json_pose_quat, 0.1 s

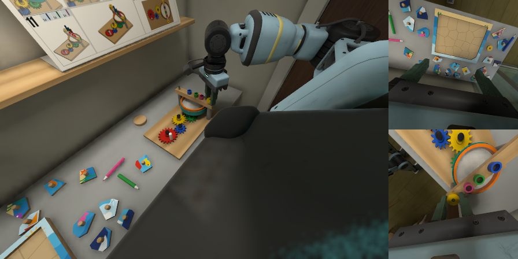R 375 -446 885, 0 0 -100, 89 -46 0, 27. L 490 249 1004, 0 0 -100, 0 100 0, 110. Base. Head -55 52. Camera 178 -61 1237, 36 -51 -78, -82 -58 0
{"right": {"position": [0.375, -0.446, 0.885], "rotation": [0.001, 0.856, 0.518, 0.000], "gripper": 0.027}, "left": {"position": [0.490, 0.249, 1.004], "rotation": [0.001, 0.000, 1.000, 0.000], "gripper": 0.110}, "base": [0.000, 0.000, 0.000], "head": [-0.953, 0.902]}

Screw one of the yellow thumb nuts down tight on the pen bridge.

{"right": {"position": [0.376, -0.446, 0.884], "rotation": [0.001, 0.855, 0.518, 0.000], "gripper": 0.042}}
